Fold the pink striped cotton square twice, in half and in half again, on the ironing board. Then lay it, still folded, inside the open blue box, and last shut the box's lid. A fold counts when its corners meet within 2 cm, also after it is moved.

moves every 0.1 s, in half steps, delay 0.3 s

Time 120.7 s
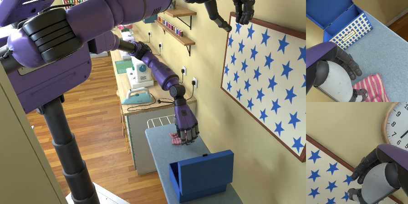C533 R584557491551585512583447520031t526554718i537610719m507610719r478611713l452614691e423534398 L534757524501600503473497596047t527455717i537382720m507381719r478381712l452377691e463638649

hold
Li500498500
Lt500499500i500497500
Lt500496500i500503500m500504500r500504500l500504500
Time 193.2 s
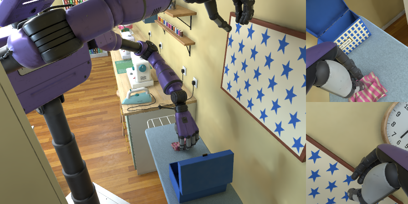C533 R584557490551585512583447520031t526554718i537610719m507610719r478611713l452614691e423535398 L533755510502600503479498598000t526429717i537407721m506411718r478412713l452409691e478632641

L497480508
hold
hold
hold
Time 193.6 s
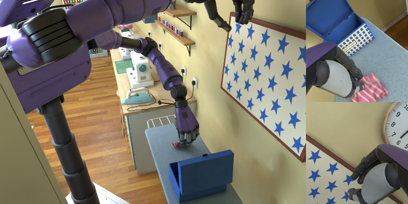C533 R584557490551585512583447520031t526554718i537610719m507610719r478611713l452614691e423534398 L533749511500600502477498597000t526429717i537407721m506411718r478412713l452409691e478627644

hold
hold
hold
hold
hold
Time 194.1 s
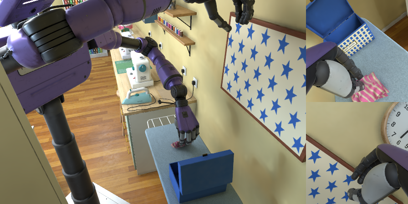C533 R584557490551585512583447520031t526554718i537610719m507610719r478611713l452614691e423534398 L533749511499600502477497597000t526429717i537407721m506411718r478412713l452409691e478627644

hold
hold
hold
hold
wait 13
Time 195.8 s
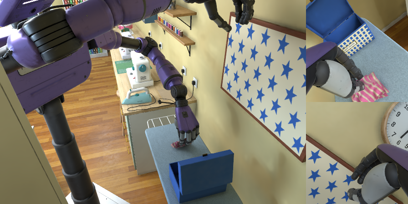C533 R584557490551585512583447520031t526554718i537610719m507610719r478611713l452614691e423534398 L533749511499600502477497597000t526429717i537407721m506411718r478412713l452409691e478627644

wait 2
L498480504500496500500
L497458508500492500500
L497438510500490498500
L495428508500488500500
L498420504500484502500
L500416498502482502500
